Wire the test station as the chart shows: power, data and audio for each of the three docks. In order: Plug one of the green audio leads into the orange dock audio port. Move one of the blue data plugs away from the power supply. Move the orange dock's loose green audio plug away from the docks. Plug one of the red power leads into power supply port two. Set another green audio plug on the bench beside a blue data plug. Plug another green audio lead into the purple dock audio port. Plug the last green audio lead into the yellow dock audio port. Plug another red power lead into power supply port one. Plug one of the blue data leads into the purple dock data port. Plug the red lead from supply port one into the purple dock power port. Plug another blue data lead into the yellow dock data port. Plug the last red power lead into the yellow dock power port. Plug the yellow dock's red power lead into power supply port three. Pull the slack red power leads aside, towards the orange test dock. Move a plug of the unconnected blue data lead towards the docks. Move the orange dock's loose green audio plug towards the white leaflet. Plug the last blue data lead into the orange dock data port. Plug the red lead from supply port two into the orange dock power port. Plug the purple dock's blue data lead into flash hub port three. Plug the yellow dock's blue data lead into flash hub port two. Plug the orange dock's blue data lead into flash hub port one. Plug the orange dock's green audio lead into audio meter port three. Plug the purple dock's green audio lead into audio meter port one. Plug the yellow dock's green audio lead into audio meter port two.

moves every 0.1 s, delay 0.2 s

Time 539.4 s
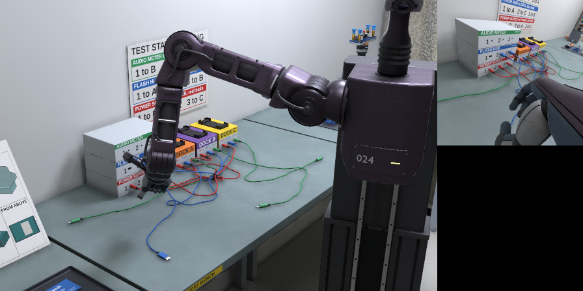C522 R456671580455589513526499596011t515523590i515556592m505537562r492533556l483533550e486572568

B492508523
hold
hold
hold
hold
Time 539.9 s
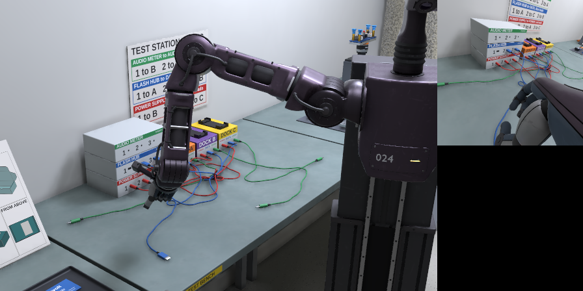C522 R459671569454589508517499599011t515523590i515556592m505537562r492533556l483533550e491572558

hold
hold
hold
hold
hold
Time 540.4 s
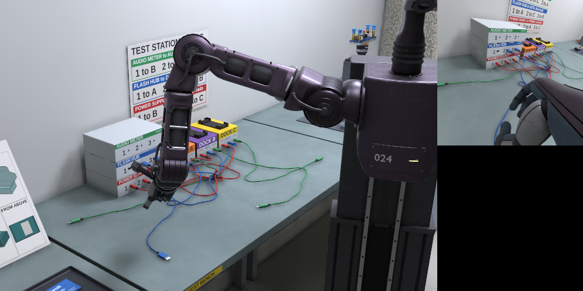C522 R459671569454589508517499598011t515523590i515556592m505537562r492533556l483533550e491572558

R499499500501499501500
R494496503502496503500
R485493506504492506500
R476490509507488508500
R469486510510484511500
R464482508511479513500
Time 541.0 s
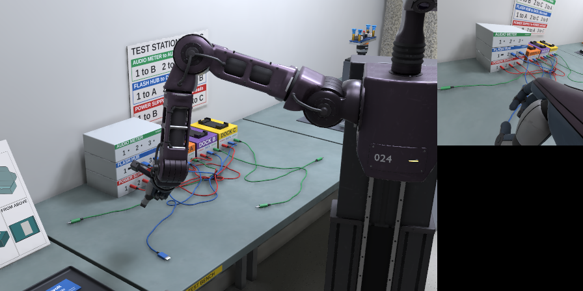C522 R456670570450586508512497599011t515523590i515556592m505537562r492533556l483533550e491572558

R461478505512475514500e499503501
R460476500513472515500
R463476494512469515500
R468478488512468513500
R474480483511469510500
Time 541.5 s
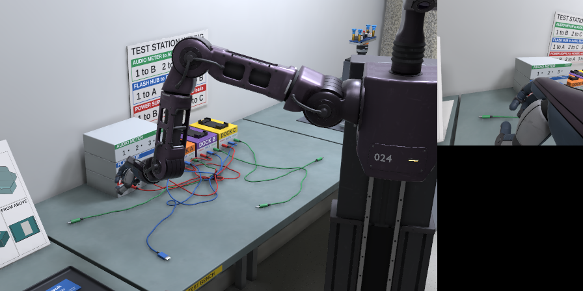C522 R436660573431572501477477595011t515523590i515556592m505537562r492533556l483533550e491573557

R482484481510470508500
R488488480509471506500
R495492481508475504500
R498495484506480503500
R500497488504486501500
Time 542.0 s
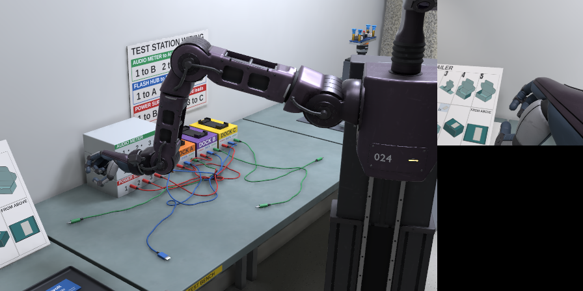C522 R423651565426563474439455565011t515523590i515556592m505537562r492533556l483533550e490574556

R501499493502491500500
hold
hold
hold
R501499499
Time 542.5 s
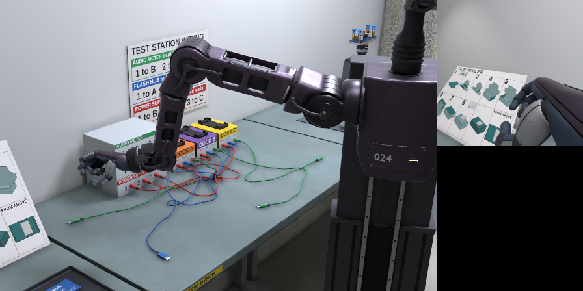C522 R423650560433563462427450546011t515523590i515556592m505537562r492533556l483533550e490574556

R502499497501497501500
R502499493503492500500
R504500490505486500500
R507501486506481499500
R512504484507477497500
R517507483508473495500e500503503
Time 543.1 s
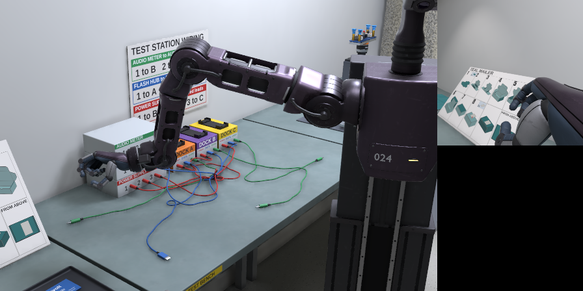C522 R424650556438565456421448533011t515523590i515556592m505537562r492533556l483533550e490575556

R524510485509469493500e500503504
R531513489510468490500e499505503
R537515494511467488500e500502501
R543517500512468485500e499504502
R544516507512471484500e499504501
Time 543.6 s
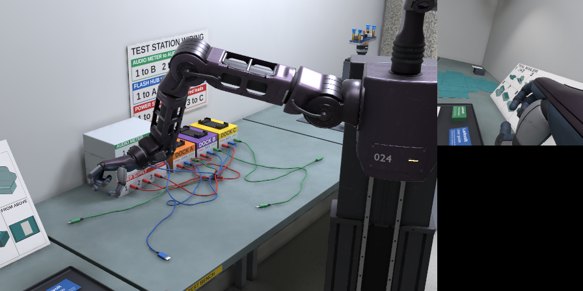C522 R436656549473579444412457482011t515523590i515556592m505537562r492533556l483533550e490575556

R544514513512474484500e499504501
R541511517511477484500e499505502
R535507517510481485500e499504502
R528504515508486488500e499503500
R519502511505491492500e500502501
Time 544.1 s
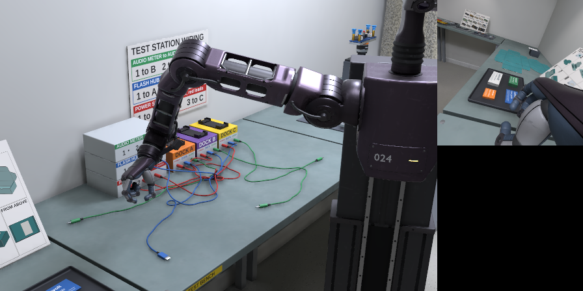C522 R457663554516589457422485440011t515523590i515556592m505537562r492533556l483533550e490576557

R510501505503495496500
hold
hold
hold
R501504499
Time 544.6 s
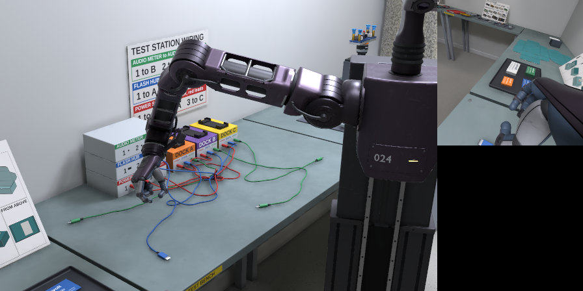C522 R465665559533589469431500428011t515523590i515556592m505537562r492533556l483533550e490576557

R501509499
R501518499
R501525499t499498500i499501499
R501533500500500500500
R501538500i500502500
R501540499
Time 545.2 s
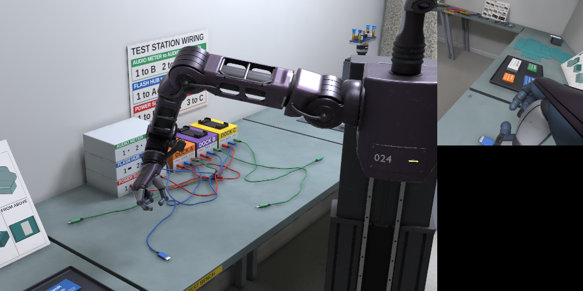C522 R465671559533589469431500428012t515522590i514556592m505537562r492533556l483533550e489582559

R501537499
R501530499
R502523499
R502515499
R501509499
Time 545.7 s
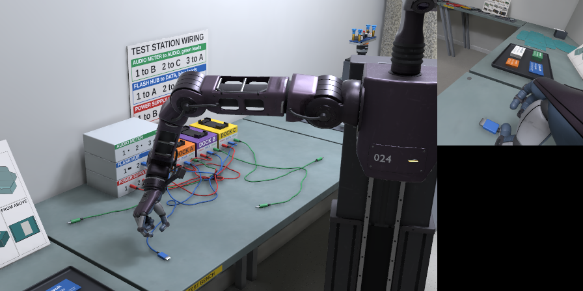C522 R465690559533589468431500428014t514521590i514558592m505537562r492533556l483533550e489598565

hold
R501501499
hold
hold
R502502497
R503506494
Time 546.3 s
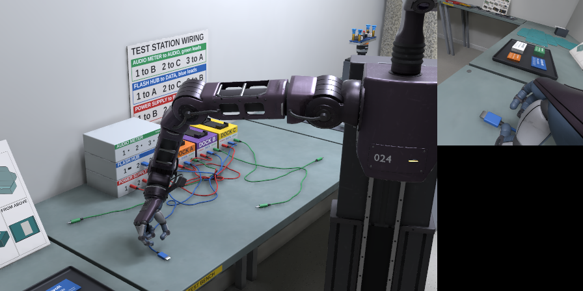C522 R465695559533589469431500428014t514521590i514558592m505537562r492533556l483533550e490602566

R505510491500501500500
R506513490
R505514492
R503513495
R501509498
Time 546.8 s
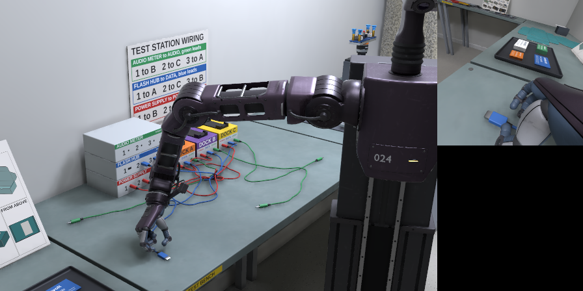C522 R467698557533589468430500428014t514521590i514558592m505537562r492533556l483533550e490604566

R501506499
hold
hold
Rt501504500i500495500
hold
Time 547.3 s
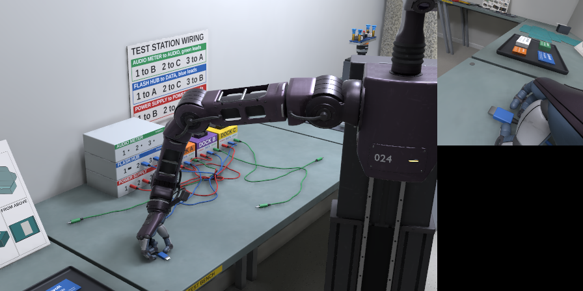C522 R467703556532589468430500428014t514521590i515558591m505537562r492533556l483533550e491608567

hold
R501500499t500503500i501495500
hold
Rt499503500i500496500
Rt499501500i499500500
